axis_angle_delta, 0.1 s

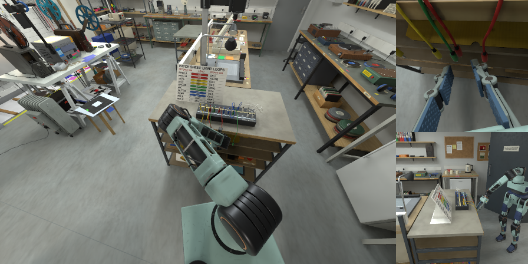R 567 -88 773, 59 -1 -81, -2 -100 0, 36. Base. Camera -4 123 1594, 64 -10 -76, -16 -99 0

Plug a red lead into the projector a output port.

position: 1.9 -0.3 -0.3; rotation: 0.16 0.99 0.00 0.5; gripper: 1.9
base: 0.0 0.0 0.0
